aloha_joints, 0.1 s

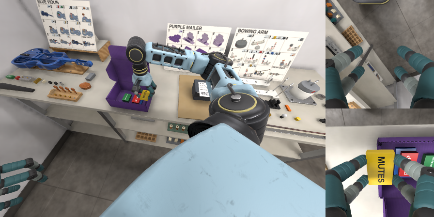R joints 63 61 -57 114 82 -104 15, 433 -260 127, -1 0 -100, 83 56 -1, 34, tips 18 -24 130, 19 26 131, -19 26 131, -19 -25 131. L joints 73 67 -60 129 98 -98 -29, 370 209 176, 0 -13 -99, 0 99 -13, 50, tips 19 33 131, 19 -33 131, -19 -33 131, -19 33 131. Torso joints 701. Base. Head -45 55. Camera 104 -52 541, 40 -41 -82, -71 -70 0
[1.276, 1.175, -1.054, 2.248, 1.702, -1.712, -0.504, 0.45, 0.019, 0.033, 0.131, 0.019, -0.033, 0.131, -0.019, -0.033, 0.131, -0.019, 0.033, 0.131, 1.094, 1.057, -0.990, 1.988, 1.427, -1.811, 0.259, 0.31, 0.018, -0.024, 0.130, 0.019, 0.026, 0.131, -0.019, 0.026, 0.131, -0.019, -0.025, 0.131, 0.701, 0.000, 0.000, 0.000, -0.793, 0.959]

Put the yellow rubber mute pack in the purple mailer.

[1.275, 1.178, -1.053, 2.250, 1.704, -1.711, -0.505, 0.45, 0.019, 0.033, 0.131, 0.019, -0.034, 0.132, -0.019, -0.033, 0.131, -0.019, 0.033, 0.131, 1.175, 0.803, -1.043, 1.686, 1.321, -1.826, 0.186, 0.17, 0.018, -0.010, 0.126, 0.019, 0.003, 0.124, -0.019, 0.004, 0.124, -0.019, -0.004, 0.124, 0.701, 0.000, 0.000, 0.000, -0.790, 0.959]
